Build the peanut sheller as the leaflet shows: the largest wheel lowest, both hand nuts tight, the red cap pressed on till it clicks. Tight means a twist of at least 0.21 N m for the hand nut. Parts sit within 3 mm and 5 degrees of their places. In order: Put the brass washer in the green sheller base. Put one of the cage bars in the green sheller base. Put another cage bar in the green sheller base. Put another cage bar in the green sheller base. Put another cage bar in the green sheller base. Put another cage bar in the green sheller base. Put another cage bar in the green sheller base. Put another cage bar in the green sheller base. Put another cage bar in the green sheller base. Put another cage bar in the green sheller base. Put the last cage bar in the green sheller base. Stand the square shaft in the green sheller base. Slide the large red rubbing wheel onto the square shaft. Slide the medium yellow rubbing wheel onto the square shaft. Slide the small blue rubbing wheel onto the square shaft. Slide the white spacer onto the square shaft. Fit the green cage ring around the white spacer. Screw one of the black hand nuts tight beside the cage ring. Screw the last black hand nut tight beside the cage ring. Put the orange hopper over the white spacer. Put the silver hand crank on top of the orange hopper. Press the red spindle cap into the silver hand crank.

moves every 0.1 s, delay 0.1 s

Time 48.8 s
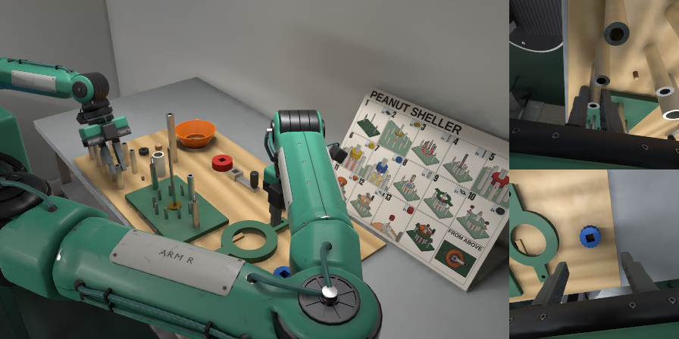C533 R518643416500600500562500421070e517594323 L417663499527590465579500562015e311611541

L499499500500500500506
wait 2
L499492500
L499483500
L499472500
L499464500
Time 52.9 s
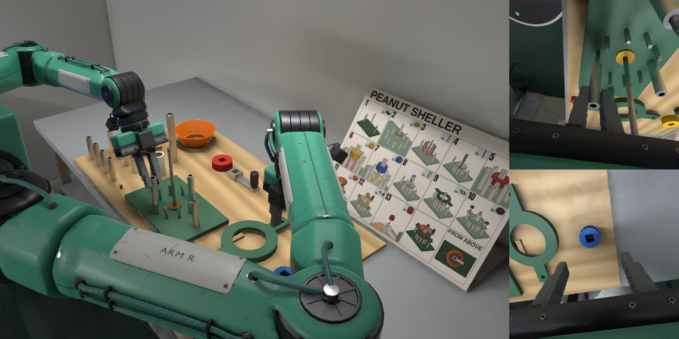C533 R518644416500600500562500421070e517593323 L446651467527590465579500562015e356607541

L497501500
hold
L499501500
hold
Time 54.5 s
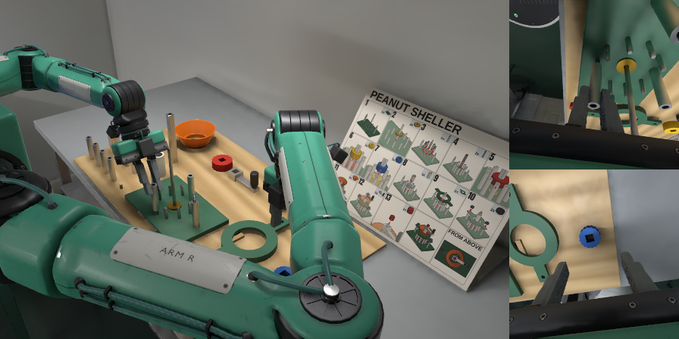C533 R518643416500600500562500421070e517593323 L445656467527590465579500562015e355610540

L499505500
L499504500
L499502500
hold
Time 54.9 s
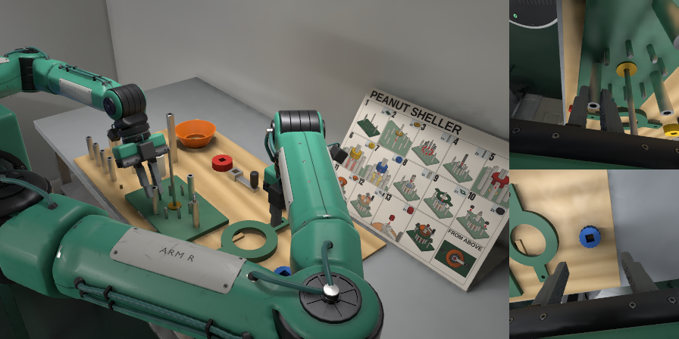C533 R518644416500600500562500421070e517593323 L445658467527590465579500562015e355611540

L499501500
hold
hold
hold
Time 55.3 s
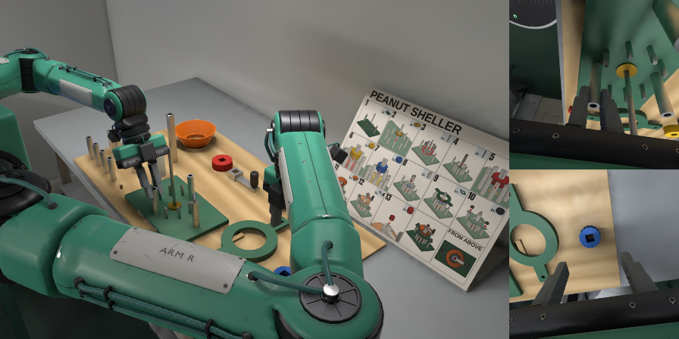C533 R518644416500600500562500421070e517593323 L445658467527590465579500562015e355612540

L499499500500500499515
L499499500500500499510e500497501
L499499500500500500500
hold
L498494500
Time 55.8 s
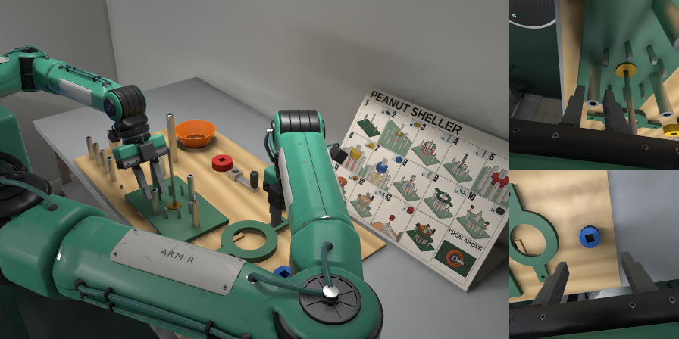C533 R518644416500600500562500421070e517594323 L446658467527590465579500562025e355611540

L497487500
L497478501
L497469502
L495468507500501500500
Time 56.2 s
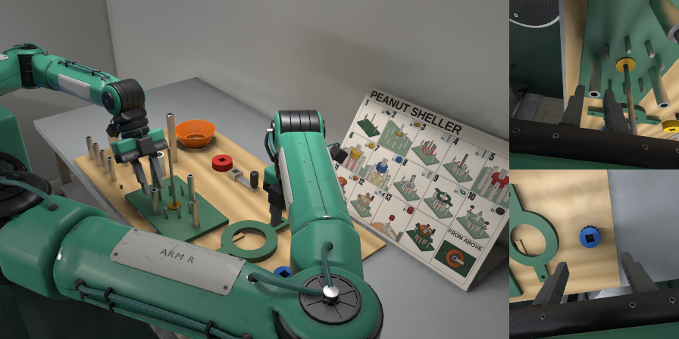C533 R518643416500600500562500421070e517594323 L445653467527590465579500562025e355608541

L492473513500504500500
L488482521500507500504
L485491528500511500500
L483498533500513500500
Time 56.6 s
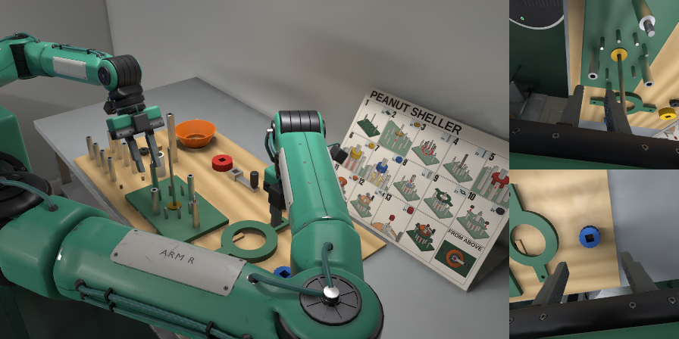C533 R518644416500600500562500421070e517594323 L442642473525590464582500557029e351603542

L482501535500513500500
L481500535500513500500e477499502
L481499535500513500500
L482498536500513500500
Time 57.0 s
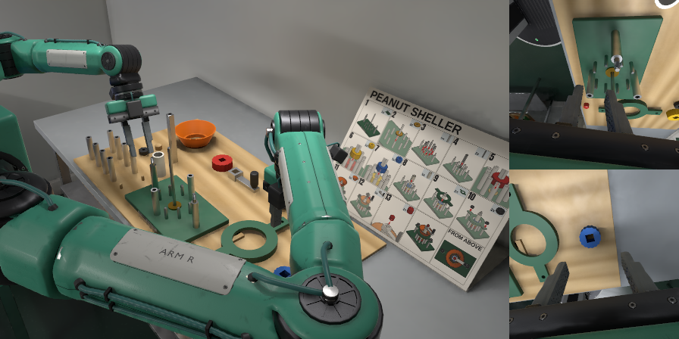C533 R518643416500600500562500421070e517593323 L436642485519590460590500543029e340603544

L483499535500513500500
L483499535500513500505
L483500534501514500500
L483503532501513500500
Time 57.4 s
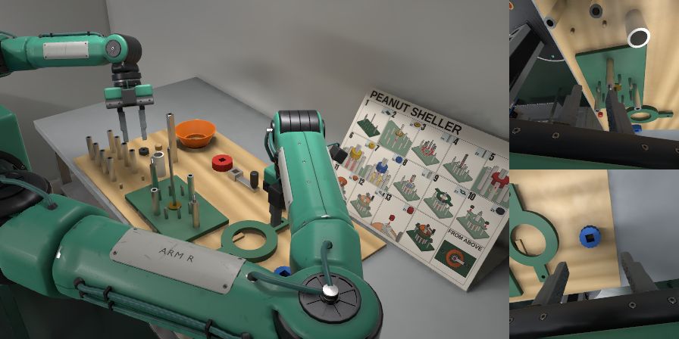C533 R518644416500600500562500421070e517593323 L428641503510590457598500522034e332604544

L484506529500512501500
L487513523500509501500
L493523514e497506499
L496528506501501500503
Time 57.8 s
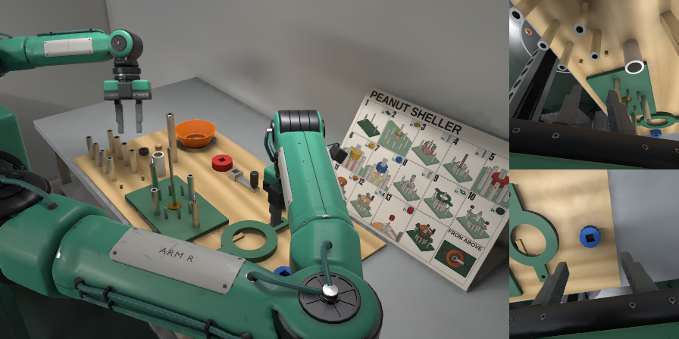C533 R518643416500600500562500421070e517593323 L422645515502590456600500505034e328605544

L497523502
L498516500500500500496
L499511500
L499508500
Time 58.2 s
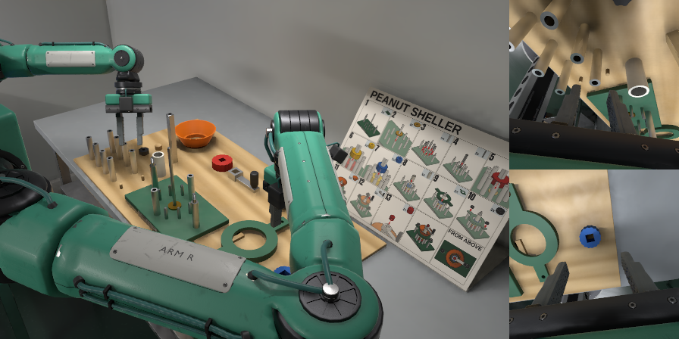C533 R518643416500600500562500421070e517593323 L421655517501590456600500504033e327608544

L499507499
L498507499
L498506499
L499505500500500499496
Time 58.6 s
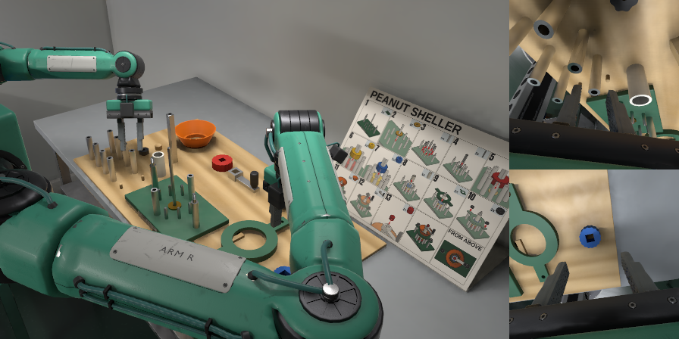C533 R518643416500600500562500421070e517593323 L421658517501590456600500504033e327609543

L499504500
L499504500500500500496
L499505500
L499505500
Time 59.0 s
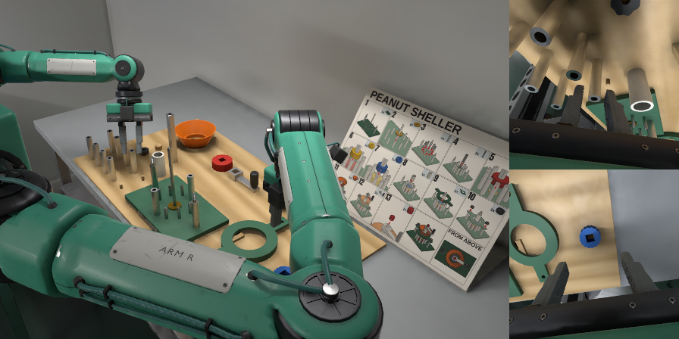C533 R518643416500600500562500421070e517593323 L421661517502590456600500504028e327611543

L499504500
L499503499
hold
hold
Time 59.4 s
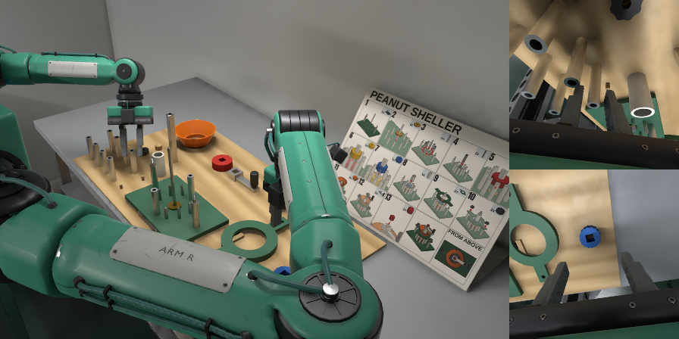C533 R518643416500600500562500421070e517593323 L421663517502590456600500504028e327612543

L499499500500500500496
hold
L499499500500500500496
hold
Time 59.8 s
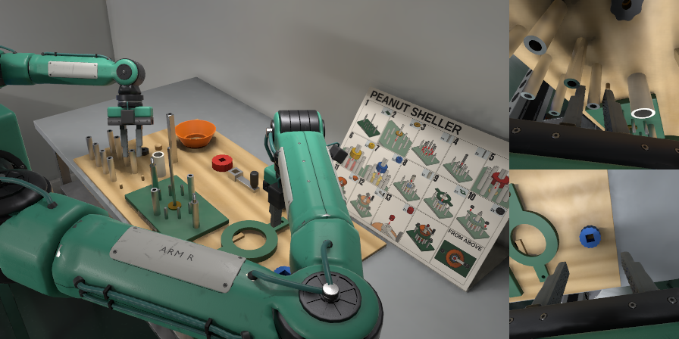C533 R518643416500600500562500421070e517593323 L421663517501590456600500504024e327612543

L499499499501500500496
hold
L499499499500500500496
hold
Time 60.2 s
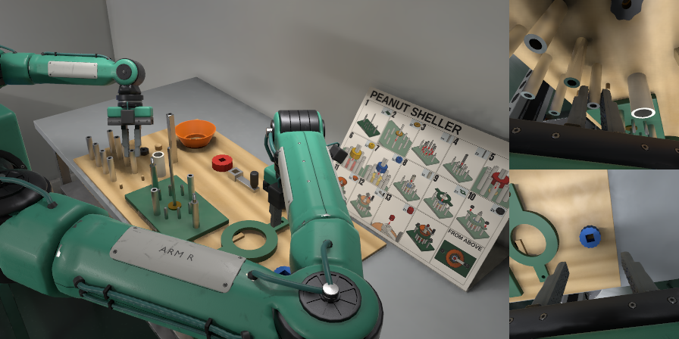C533 R518643416500600500562500421070e517593323 L421663517501590457600500504017e327611543

hold
hold
L499492500500500499496
L499482500
L499471499
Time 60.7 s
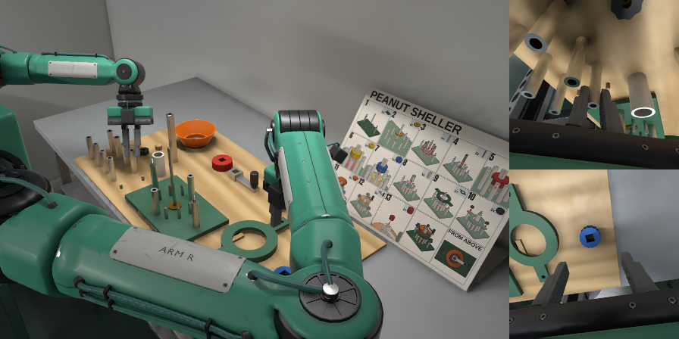C533 R518643416500600500562500421070e517593323 L421662517502590456600500504015e327611543

L499463499e504483503
L500459499
L500458500
L501462498
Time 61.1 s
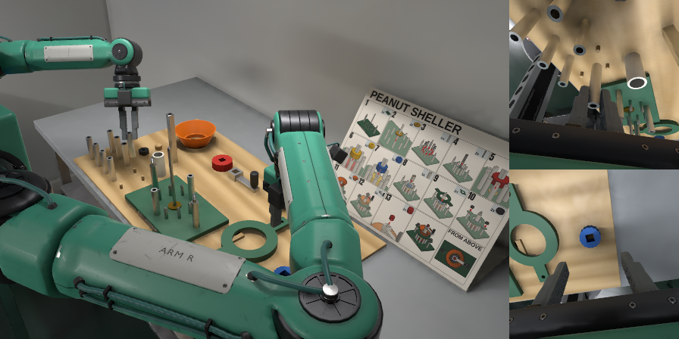C533 R518643416500600500562500421070e517593323 L421647517502590456600499504015e327605544

L504467495
L512477489
L521486484
L528494480
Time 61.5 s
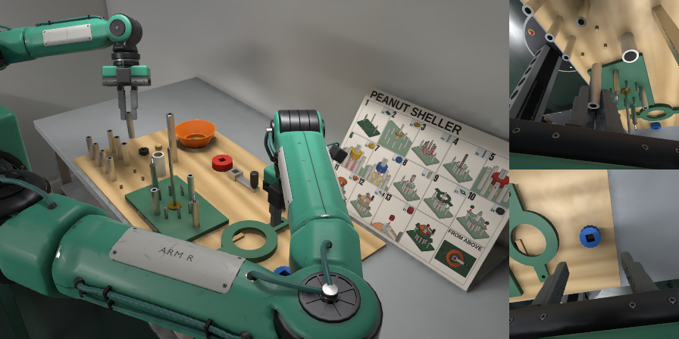C533 R518643416500600500562500421070e517593323 L424634515502590456600499504015e331600545

L531497478e536496498
L531498477
L529497477
L529499477
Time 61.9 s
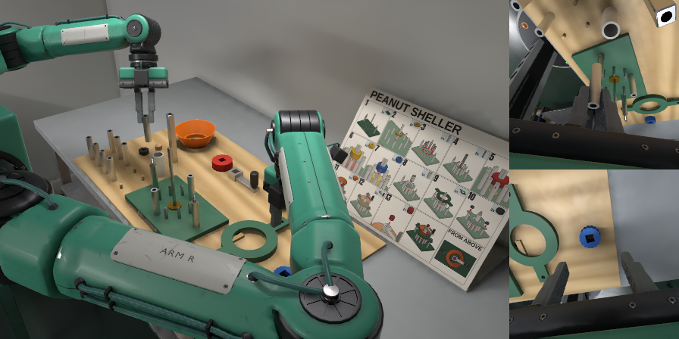C533 R518644416500600500562500421070e517593323 L437632506502590456600500504015e345598544

L530500477
L531500477
L531500477
L530500477e536497488
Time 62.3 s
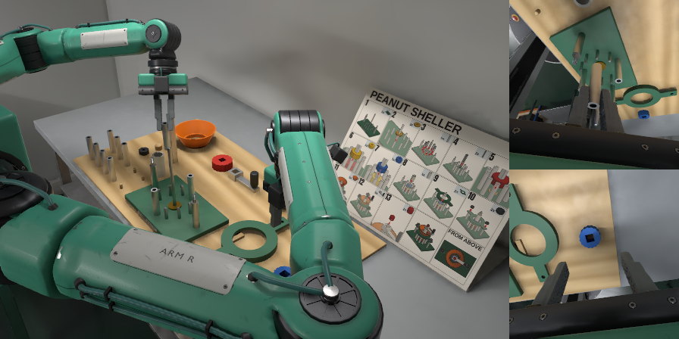C533 R518643416500600500562500421070e517593323 L449632497502590456600500504015e360599541

L530499477
L526498475
L520500472
L511504472
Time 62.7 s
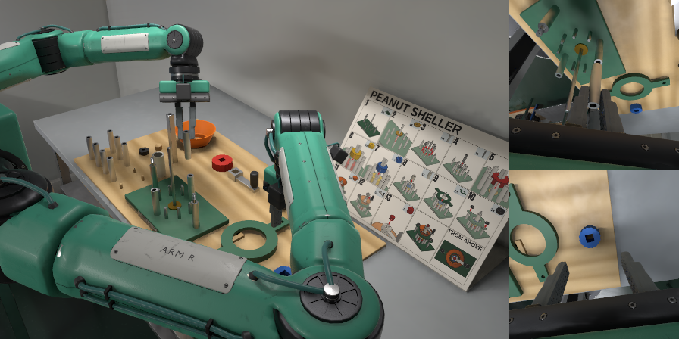C533 R518644416500600500562500421070e517593323 L464632486502590456600500504015e374598535

L503511475
L499520484
L497527492e502513498
L497527497
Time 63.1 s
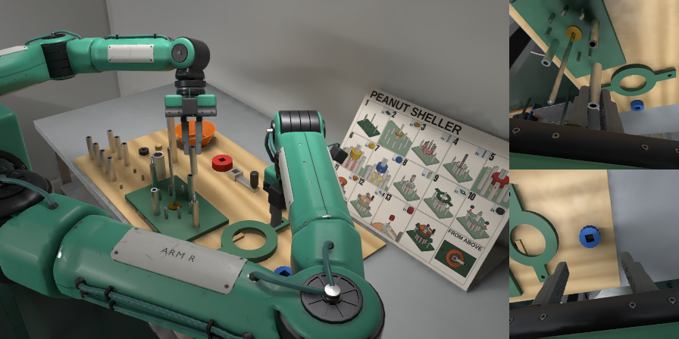C533 R518643416500600500562500421070e517593323 L467637476502590456600500504015e379600532

L497521499
L498513499
L498506500
L499503500
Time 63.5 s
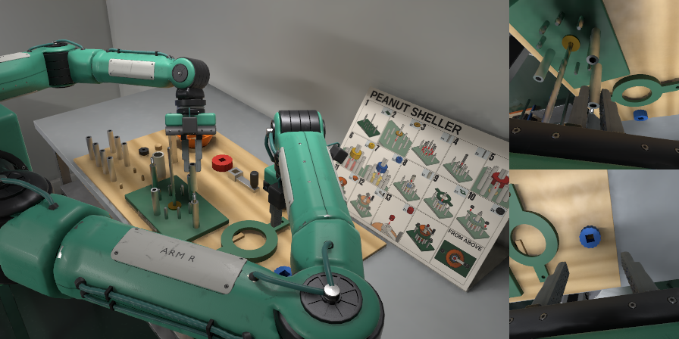C533 R518643416500600500562500421070e517593323 L466647475502590456600500504015e378605532

L499503500
L499504500
L498504500
L498504499
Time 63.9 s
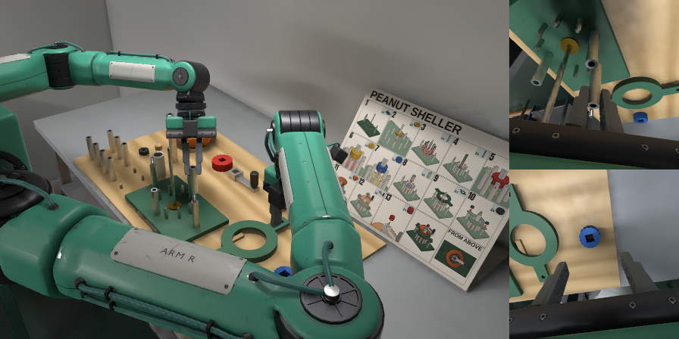C533 R518643416500600500562500421070e517593323 L467649475502590456600500504015e378606532

L498503499
L498502499
hold
hold
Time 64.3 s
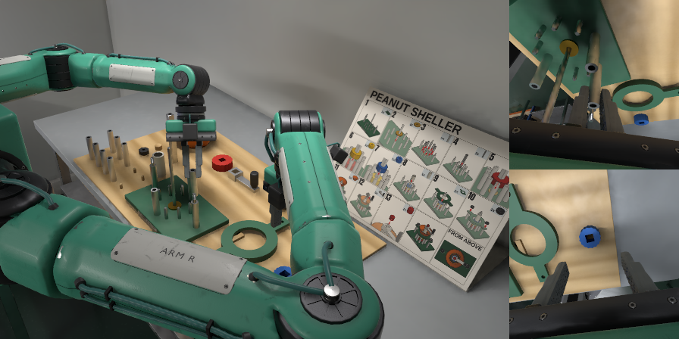C533 R518644416500600500562500421070e517593323 L466651475502590456600500504015e378607532

hold
hold
L498500501
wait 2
L498500500
L499501501
